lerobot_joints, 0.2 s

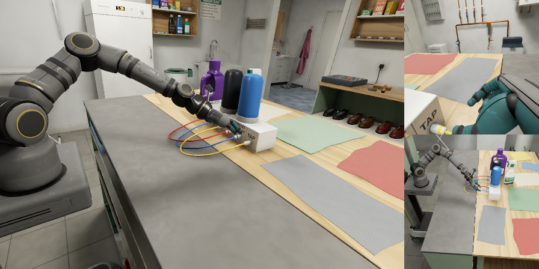R joints 137 -54 119 96 -11 12 133, 643 -123 961, 77 -3 -64, -4 -100 0, 22, tips 13 15 104, 13 63 105, 5 37 61. Torso joints 530. Base. Camera 168 -606 1248, 52 74 -42, 83 -55 5
{"j1.pos": 137.2, "j2.pos": -54.4, "j3.pos": 118.5, "j4.pos": 95.6, "j5.pos": -11.2, "j6.pos": 11.7, "j7.pos": 133.4, "grip.pos": 27, "thumb_x.pos": 12.5, "thumb_y.pos": 15.4, "thumb_z.pos": 104.2, "index_x.pos": 12.7, "index_y.pos": 63.1, "index_z.pos": 105.0, "middle_x.pos": 5.3, "middle_y.pos": 36.6, "middle_z.pos": 61.4, "t1.pos": 530.1, "forward.pos": 0.0, "left.pos": 0.0, "turn_left.pos": 0.0}

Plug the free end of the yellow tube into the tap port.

{"j1.pos": 129.6, "j2.pos": -46.5, "j3.pos": 112.8, "j4.pos": 104.5, "j5.pos": -15.3, "j6.pos": 11.7, "j7.pos": 133.0, "grip.pos": 38, "thumb_x.pos": 12.5, "thumb_y.pos": 7.4, "thumb_z.pos": 104.2, "index_x.pos": 12.7, "index_y.pos": 71.1, "index_z.pos": 105.0, "middle_x.pos": 5.3, "middle_y.pos": 36.7, "middle_z.pos": 61.7, "t1.pos": 530.1, "forward.pos": 0.0, "left.pos": -0.1, "turn_left.pos": 0.0}
